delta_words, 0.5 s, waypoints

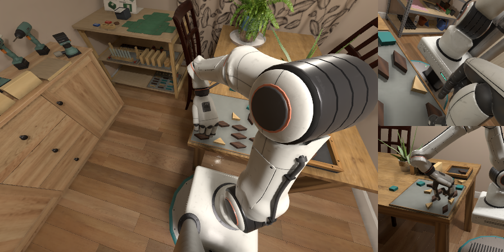R 97 582 339, 2 100 -1, 20 -1 -98, 23, tips 21 35 176, 21 98 178, 9 62 106, -14 57 94, -30 56 85. Base. Camera 668, 0 85 52, 100 0 0

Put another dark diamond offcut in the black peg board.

R left 37 down 12 away 8 cw 5 tipleft 1 open 1t500500501i500500500m500500499r500500499l500500500 B500500500
